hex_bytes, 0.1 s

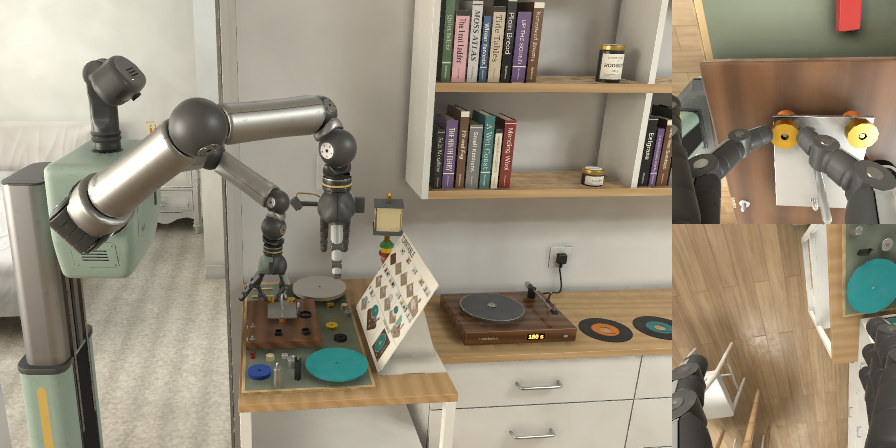R 8 501 1278, 0 100 0, -3 0 100, 126, tips 0 -75 145, 23 74 147, 0 74 147, -23 74 147. L -189 877 1884, -5 100 0, 100 5 2, 18, tips 0 20 144, 23 -87 141, 0 -16 145, -23 -90 140. Base. Camera 954, 1 32 95, 100 -2 0

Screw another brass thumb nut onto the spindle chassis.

8008008008008008000008008008008008008008008008008008008008097F77FF805810A84F7080082680D8007D67E28007B381A8007ED7EB800800800
